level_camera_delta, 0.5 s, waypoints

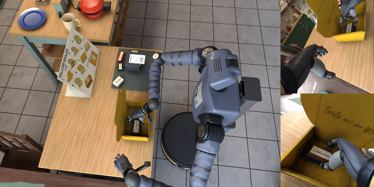R -61 1404 446, -3 96 -29, -100 0 9, 56, tips 15 11 124, 24 82 125, 6 82 125, -10 43 56, -22 42 51. L -111 1302 171, 0 100 0, 58 0 -82, 80, tips 15 1 125, 21 -94 125, 4 -94 126, -13 -95 122, -27 -96 107. Base. Camera 2304, -2 90 43, 100 3 0

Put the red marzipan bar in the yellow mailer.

R500500500500500500508t500495500i500505500m500505500r500498508l501497507 L500500500t500500500i500500500m500500500r500500500l500500500 B500500500
